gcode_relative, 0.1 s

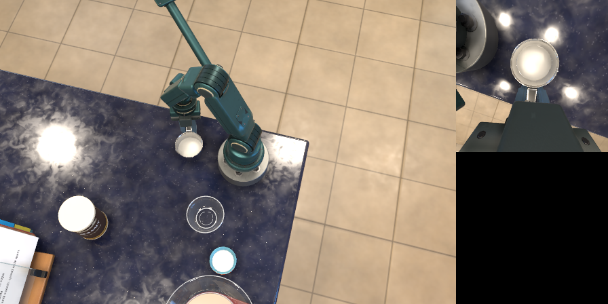R 94 -152 29, 6 13 -99, 88 -47 0, 17. Camera 250 354 1237, -17 -31 -94, -86 51 -1

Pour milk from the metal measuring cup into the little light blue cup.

G91 G1 X0.0 Y0.1 Z-0.5 A0.0 B0.0 C0.0 S0.0
